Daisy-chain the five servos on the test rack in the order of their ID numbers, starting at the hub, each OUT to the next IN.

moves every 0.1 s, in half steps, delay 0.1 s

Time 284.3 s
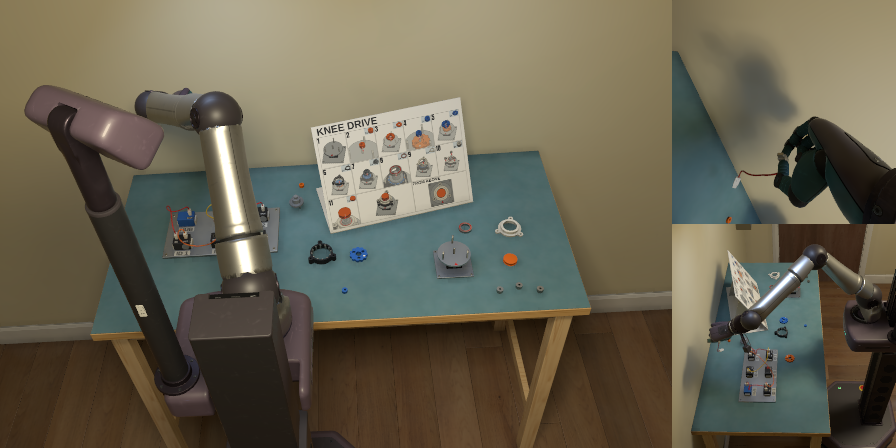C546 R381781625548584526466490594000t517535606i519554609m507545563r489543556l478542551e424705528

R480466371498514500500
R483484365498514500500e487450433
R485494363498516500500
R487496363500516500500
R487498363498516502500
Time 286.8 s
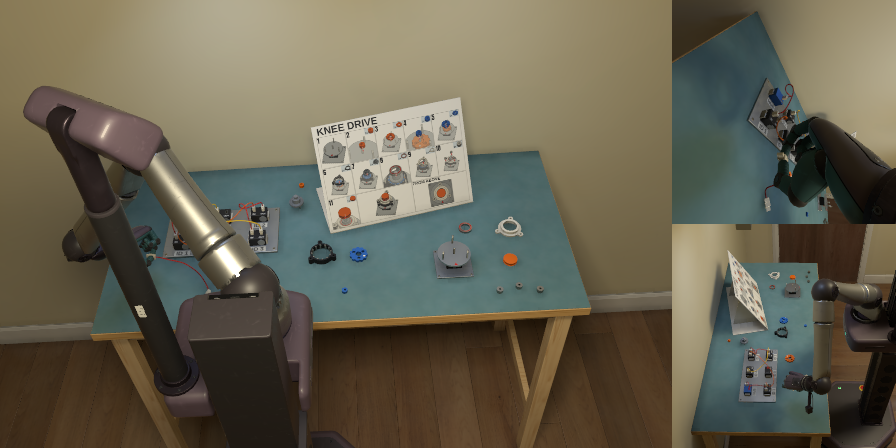C546 R358829546552585498516493598000t517536606i521554608m507545563r489543556l478542551e387718519

R437590555502512504500
R446576547502514504500
R458558538500514504500
R464544530500514502500
R471534525500512502500
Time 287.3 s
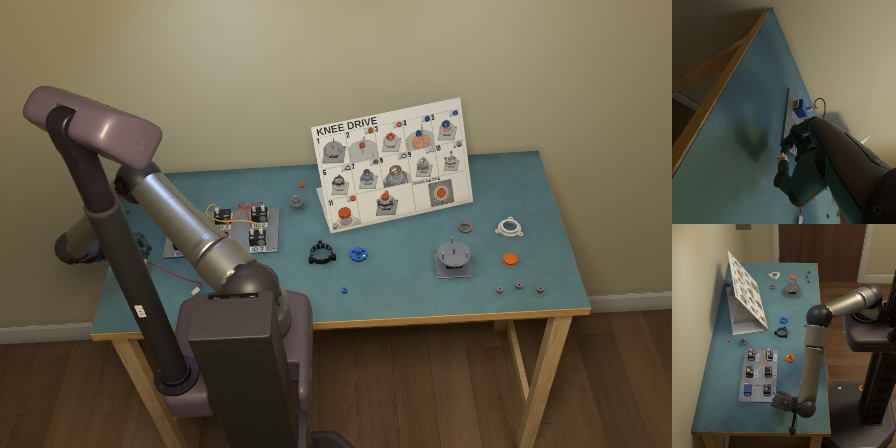C546 R345847558551586493526493596000t517536606i521553608m507545563r489543556l478542551e377741523

R477526519502512502500t502507497i500492495
R483518515502510502500t501504498i499494496m500501499
R490512509
R494506506
Ri501495497
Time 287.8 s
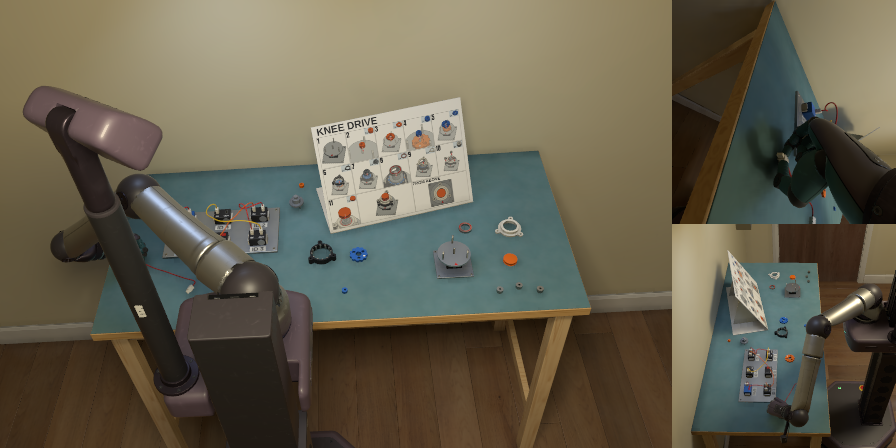C546 R340853562550586489534493594000t517535606i519553608m507546562r489543556l478542551e373752523

R500500500500500502500
hold
hold
Rt501504499i501496498
Rt500501499i500499499
Rt500499500i500501500
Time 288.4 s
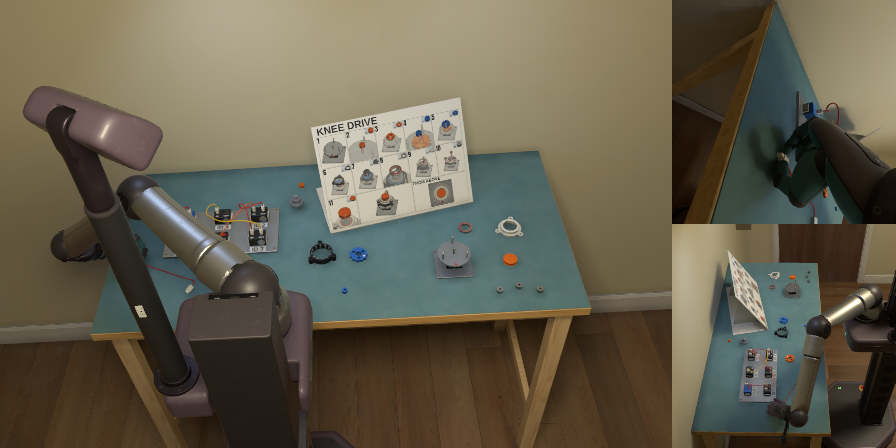C546 R339853562549586489534493594000t517535606i519553608m507546562r489543556l478542551e373752523

Rt500497500i500503500
Rt500494500i499505500
Rt499487501i498517499m500499505r500498504l500498504
Rt499489500i497518499m500499506r500499504l500499503
Rt500490500i499511499m500498508r500498507l501498506
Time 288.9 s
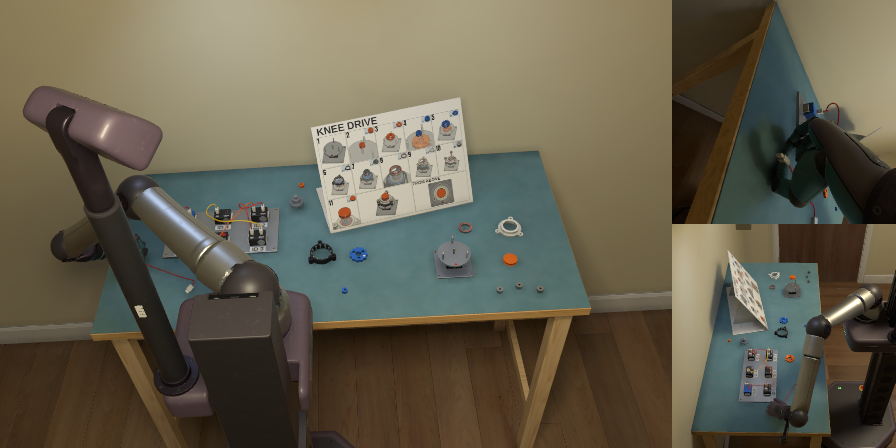C546 R339853562549587489534493594006t517531606i518558608m507546562r489543556l478542551e373752523

Rt500494500i500501500m499499507l500500503
Rt500496500r500500504l500500503
Rt501497500m500500503r500500502l500500502
Rt501499500m500500502r500500502
Rt502500500
